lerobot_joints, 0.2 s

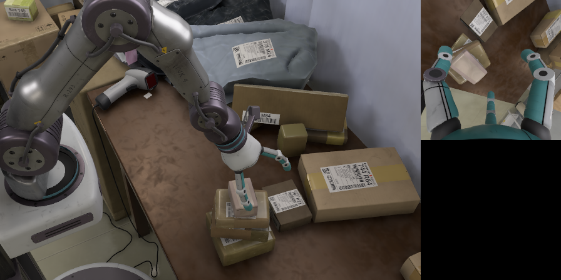R joints 21 31 125 -3 60, 436 -146 230, 41 -16 -90, 10 -97 22, 115, tips 0 -69 123, 50 29 125, -58 33 123. Torso joints 692. Camera 91 -609 993, 30 58 -75, 89 -45 0
{"j1.pos": 21.3, "j2.pos": 31.3, "j3.pos": 125.4, "j4.pos": -3.2, "j5.pos": 59.9, "grip.pos": 96, "thumb_x.pos": 0.0, "thumb_y.pos": -68.6, "thumb_z.pos": 122.7, "index_x.pos": 49.5, "index_y.pos": 28.6, "index_z.pos": 124.6, "middle_x.pos": -57.9, "middle_y.pos": 33.4, "middle_z.pos": 123.2, "t1.pos": 691.9}

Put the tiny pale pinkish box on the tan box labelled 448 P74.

{"j1.pos": 21.2, "j2.pos": 23.9, "j3.pos": 132.7, "j4.pos": -9.1, "j5.pos": 59.9, "grip.pos": 97, "thumb_x.pos": 0.0, "thumb_y.pos": -64.8, "thumb_z.pos": 123.5, "index_x.pos": 54.9, "index_y.pos": 31.9, "index_z.pos": 123.4, "middle_x.pos": -56.1, "middle_y.pos": 32.3, "middle_z.pos": 123.2, "t1.pos": 691.9}
